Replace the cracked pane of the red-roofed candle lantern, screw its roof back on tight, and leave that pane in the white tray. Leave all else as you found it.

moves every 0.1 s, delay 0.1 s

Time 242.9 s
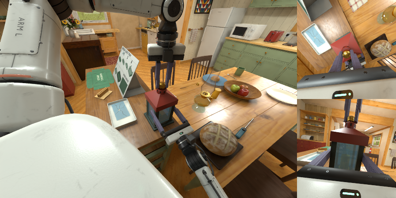C541 R513601342457481588590499544112e563608211 L512571345499600499600501505031e437495328 E545541

L499500500500523500500e498508506
L500500500500522500500
L500500499500521500500
L500499500500520500500
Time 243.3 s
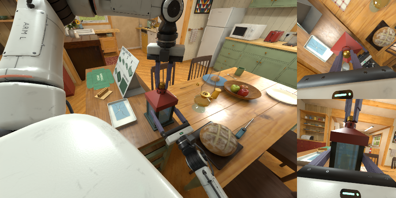C541 R513601342457481588590499544112e563609211 L511571345499600500596501472031e437498330 E545541

L499499500500521500500
L499499500500523500500
L499499500500523500500
L499499500500522500500
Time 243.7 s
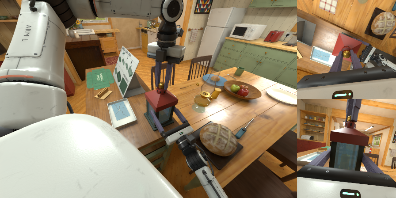C541 R513601342457481588590499544112e563609211 L511571345499600500582501443031e436500331 E545541

L499499500500522500500
L499500500500522500500
L499500500500520500500
L499500500500520500500
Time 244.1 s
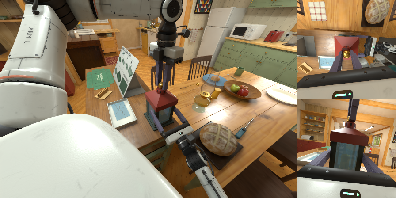C541 R513601342457481588590499544112e563609211 L511571345499600501558501418031e436501332 E545541

L500500500500521500500
L500500500500522500500
L500500499500523500500
L500500499500523500500e499507503
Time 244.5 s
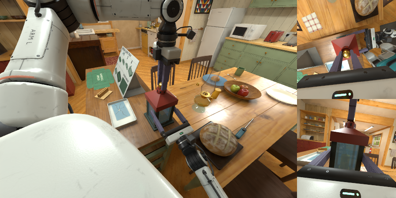C541 R513601342457481588590499544112e563609211 L510571345499600501529501404031e436502333 E545541

L500499499500523500500
L500499500500521500500
L500499500500520500500
L500500500500517500500
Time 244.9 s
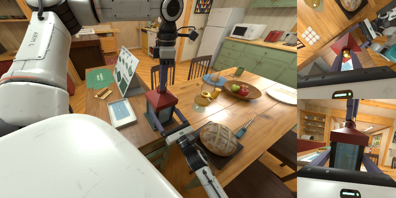C541 R513600342457482588590499544112e563608211 L510571345499600501495501400031e436504334 E545541

L500499499500513500500
L500499499500509500500
hold
hold
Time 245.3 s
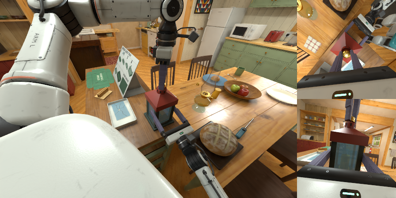C541 R513600342457482588590499544112e563608211 L510571345500600501474501403031e436505334 E545541

L500500499500507500500
L500500499500514500500
L500500499500516500500
L499500499500516500500
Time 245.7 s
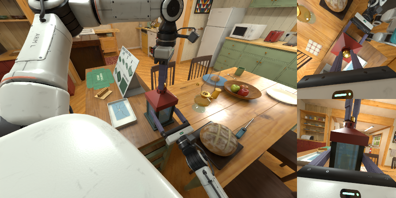C541 R513600342457482588590499544112e563608211 L510571345500600501463501407031e436505335 E545541

L499500499500516500500
L499500499500516500500
L499500500500516500500
L499500500500516500500
